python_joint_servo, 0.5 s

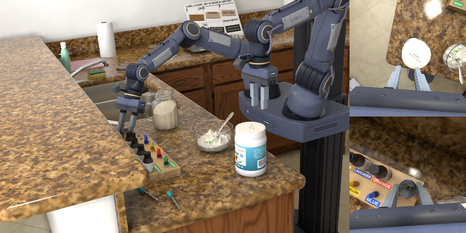R joints -5 67 16 48 -32 48 -7, 732 -50 71, 38 23 -90, 49 -87 -1, 40. L joints 23 9 13 91 -23 78 4, 414 370 238, 0 1 -100, 18 -98 -1, 30. Torso joints 584. Base. Camera 1148 1483 732, -35 -86 -37, -91 40 -7
right.servo_j([-0.083, 1.164, 0.277, 0.831, -0.552, 0.839, -0.123])
right.gripper.move(0.040)
left.servo_j([0.399, 0.152, 0.222, 1.583, -0.393, 1.356, 0.069])
left.gripper.move(0.030)
torso.move(0.584)
base.move(0.000, 0.000, 0.000)

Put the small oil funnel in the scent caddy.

right.servo_j([-0.090, 1.198, 0.276, 0.777, -0.548, 0.879, -0.135])
right.gripper.move(0.001)
left.gripper.move(0.031)
